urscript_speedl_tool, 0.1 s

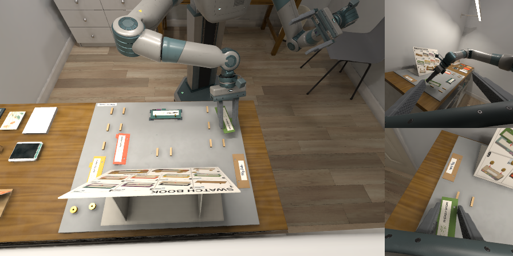R 164 651 417, 11 87 -48, -97 -1 -24, 47. L 451 438 704, -88 7 -47, -46 -39 80, 128. Base. Camera 722, 2 86 52, 100 -2 0

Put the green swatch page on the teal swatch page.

speedl(in_tool([-0.117, 0.155, -0.109, 0.62, 0.00, -1.03]), a=5) # right
rq_move(173) # right
speedl(in_tool([0.001, 0.005, 0.007, 0.00, 0.00, 0.00]), a=5) # left
rq_move(0) # left
set_base([0.000, 0.000, 0.00])
